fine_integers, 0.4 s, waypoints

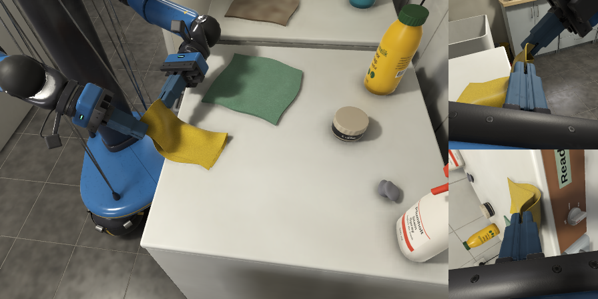R 471 -25 71, 58 57 -57, -48 -32 -82, 3. L 436 59 75, 51 -85 -11, -83 -46 -32, 2. Camera 902 -106 554, -48 31 -82, 60 80 -5
47077,-2532,7068,-19879,9593,-3880,285,43610,5901,7460,15965,-12922,17273,224

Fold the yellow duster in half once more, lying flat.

49081,-1554,8568,-21959,11030,-2339,526,45616,6879,7960,17195,-9592,16660,0
